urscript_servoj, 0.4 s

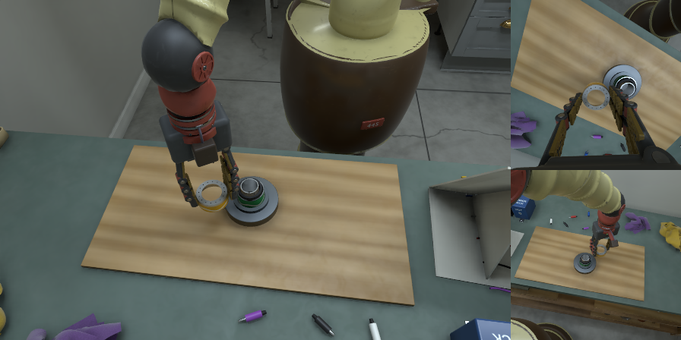R joints 48 18 29 91 0 42 -59, 416 -432 108, 1 -1 -100, -18 98 -1, 56. Torso joints 255. Camera 783 -405 633, -60 9 -80, 21 98 -5
servoj([0.8435, 0.3103, 0.5006, 1.5824, 0.0012, 0.7294, -1.0211])
rq_move(147)
set_torso([0.255])

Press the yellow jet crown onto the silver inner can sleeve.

servoj([0.7889, 0.1936, 0.5431, 1.7215, 0.0077, 0.6750, -0.9718])
rq_move(165)
